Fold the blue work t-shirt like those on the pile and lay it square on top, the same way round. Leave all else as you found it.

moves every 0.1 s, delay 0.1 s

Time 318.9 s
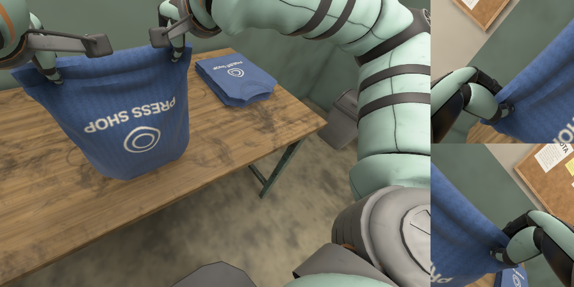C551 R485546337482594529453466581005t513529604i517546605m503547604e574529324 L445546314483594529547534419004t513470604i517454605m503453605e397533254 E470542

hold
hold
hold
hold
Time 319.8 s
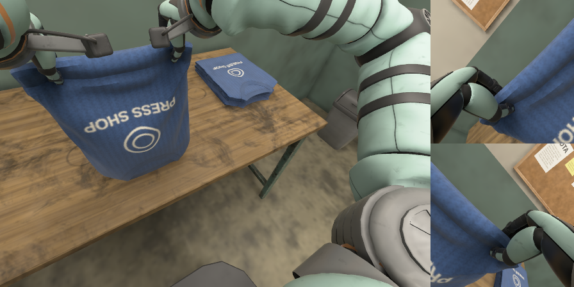C551 R485546337482594529453466581005t513529604i517546605m503547604e574529324 L445546314483594529547534419004t513470604i517454605m503453605e397533254 E470542

B502488500
B503480501
L505499502 B505473501
B506466501
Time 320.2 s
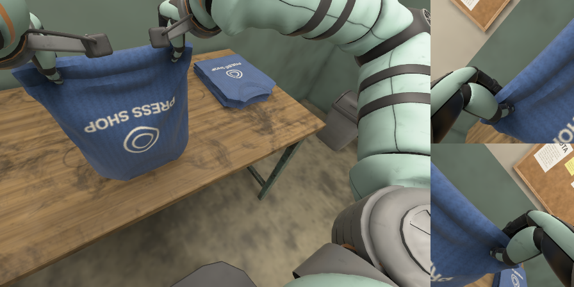C551 R485545337483594530453466581005t513529604i517546605m503547604e575529325 L445546314483594530547534419004t513470604i517454605m503453605e399533255 E470542

B507458501
B508452501
B510446501
B511441501
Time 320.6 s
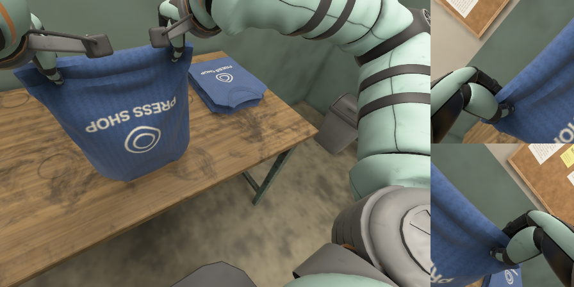C551 R485546337482594529453466581005t513529604i517546605m503547604e577529327 L445546314483594530547534419004t513470604i517454605m503453605e401533256 E470542

B511438502
B511435502
B512433501
B512431501
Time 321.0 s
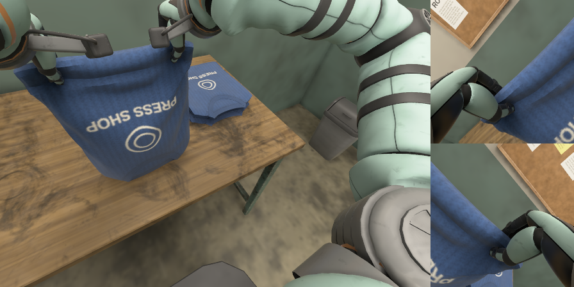C551 R485546337482594529453466581005t513529604i517546605m503547604e574529324 L445546314483594529547534419004t513470604i517454605m503453605e398533254 E470542

B512431502
B512432502
B512434502
B511437502
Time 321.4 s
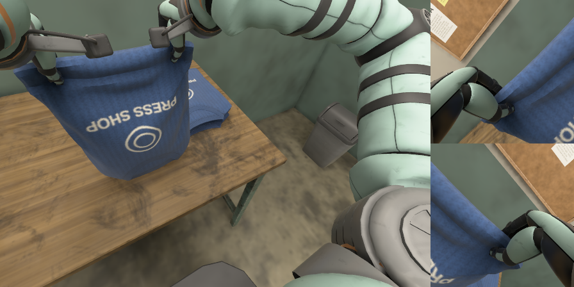C551 R485546337482594529453466581005t513529604i517546605m503547604e576529326 L445546314483594529547534419004t513470604i517454605m503453605e400533256 E470542

B510441501
B510445501
B509450501
B507456501
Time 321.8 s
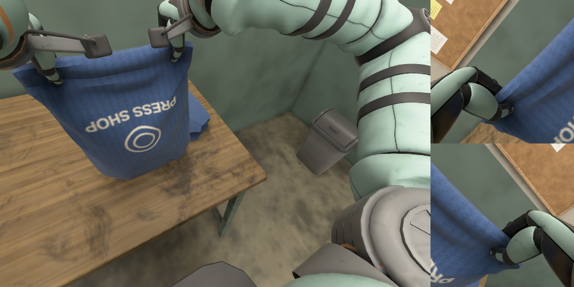C551 R485546337482594529453466581005t513529604i517546605m503547604e573529324 L445546314483594529547534419004t513470604i517454605m503453605e397533253 E470542

B506463501
B505471501
B504479501
B503486500
